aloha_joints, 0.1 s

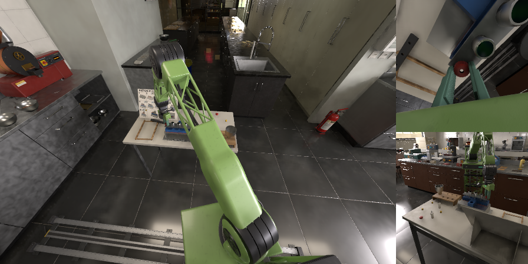R joints -19 56 90 0 34 73, 905 285 150, 0 0 -100, -81 -58 0, 28. Torso joints 816. Base. Camera 18 179 938, 68 -13 -72, -19 -98 0
[-0.324, 0.973, 1.572, 0.002, 0.600, 1.274, 0.27, 0.816, 0.000, 0.000, 0.000]

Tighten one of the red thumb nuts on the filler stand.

[-0.323, 0.973, 1.569, 0.001, 0.599, 1.632, 0.16, 0.816, 0.000, 0.000, 0.000]
